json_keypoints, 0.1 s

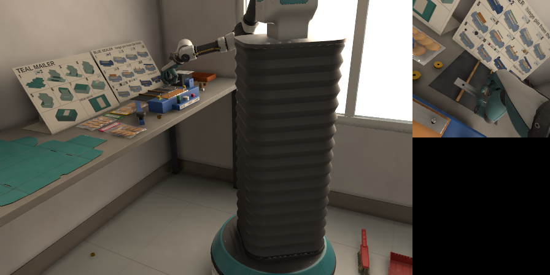R 409 -577 846, 1 0 -100, 82 -57 1, 6, tips 18 31 107, 18 60 109, 7 44 64, -10 42 58, -22 41 52. Base. Camera 395 1231 1277, -9 -92 -38, -99 11 -5
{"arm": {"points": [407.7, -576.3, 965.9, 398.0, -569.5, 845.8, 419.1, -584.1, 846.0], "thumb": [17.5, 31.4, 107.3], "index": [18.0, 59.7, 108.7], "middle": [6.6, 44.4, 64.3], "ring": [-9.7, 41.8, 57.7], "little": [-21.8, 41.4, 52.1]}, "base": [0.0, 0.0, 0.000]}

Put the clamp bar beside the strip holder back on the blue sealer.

{"arm": {"points": [405.4, -564.7, 996.1, 397.8, -559.2, 876.1, 414.4, -570.6, 876.2], "thumb": [17.5, 36.0, 104.9], "index": [19.0, 53.5, 105.7], "middle": [6.6, 44.5, 64.3], "ring": [-9.9, 41.3, 58.3], "little": [-21.2, 40.6, 52.7]}}
